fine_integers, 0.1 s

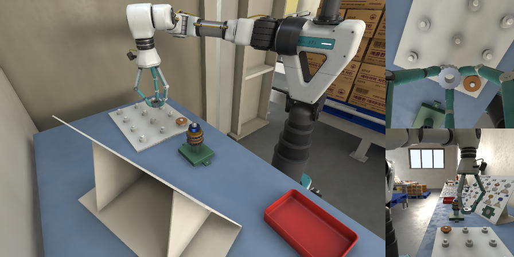R 495 -391 128, 0 0 -100, -97 25 1, 33, tips 0 -23 198, 19 13 199, -20 11 199. Base. Camera 886 230 490, -56 -60 -57, -71 71 -6
49518,-39115,12819,19172,-24875,-97,3287,0,-2298,19822,1866,1262,19910,-2002,1132,19876,0,0,0

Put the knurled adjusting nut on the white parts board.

49234,-43885,8089,19160,-24858,1,1831,0,-588,19324,-897,-259,18810,551,-248,18861,7,10,1
